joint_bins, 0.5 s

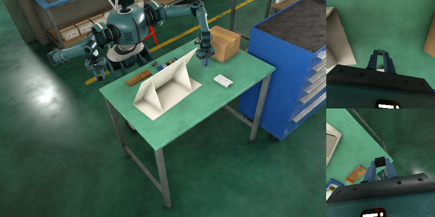R joints 112 88 -87 122 -75 111 -114, 312 -390 973, 0 0 -100, -50 -87 0, 27. L joints 104 37 -109 76 -77 82 24, 556 237 865, 1 0 -100, 22 98 0, 18. Torso joints 281. Base. Camera 1579 -762 1943, -59 37 -72, 60 79 -9

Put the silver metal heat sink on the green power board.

128 128 128 128 128 128 128 0 152 164 126 203 128 136 136 1 127 128 128 128
